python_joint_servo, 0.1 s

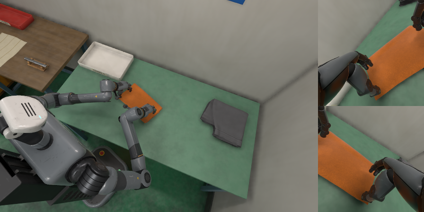R joints 22 33 -47 116 5 -85 63, 531 -87 68, 2 0 -100, 100 -7 2, 65, tips 17 6 124, 27 87 124, 6 88 125, -16 88 121. L joints 16 34 -37 116 10 -78 46, 546 132 68, 1 1 -100, -100 7 -1, 66, tips 17 -6 123, 27 -88 125, 6 -88 125, -16 -88 121. Torso joints 661. Base. Camera 178 -403 1162, 38 24 -90, 65 -75 8
right.servo_j([0.379, 0.571, -0.828, 2.030, 0.081, -1.485, 1.099])
right.gripper.move(0.065)
right.move_thumb(0.017, 0.006, 0.124)
right.move_index(0.027, 0.087, 0.124)
right.move_middle(0.006, 0.088, 0.125)
right.move_ring(-0.016, 0.088, 0.121)
left.servo_j([0.278, 0.585, -0.644, 2.033, 0.179, -1.369, 0.804])
left.gripper.move(0.066)
left.move_thumb(0.017, -0.006, 0.123)
left.move_index(0.027, -0.088, 0.125)
left.move_middle(0.006, -0.088, 0.125)
left.move_ring(-0.016, -0.088, 0.121)
torso.move(0.661)
base.move(0.000, 0.000, 0.000)

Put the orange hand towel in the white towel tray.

right.servo_j([0.364, 0.568, -0.840, 1.991, 0.056, -1.429, 1.110])
right.gripper.move(0.066)
right.move_thumb(0.017, 0.005, 0.124)
right.move_index(0.027, 0.088, 0.124)
left.servo_j([0.267, 0.575, -0.657, 1.991, 0.150, -1.321, 0.814])
left.move_thumb(0.017, -0.005, 0.123)
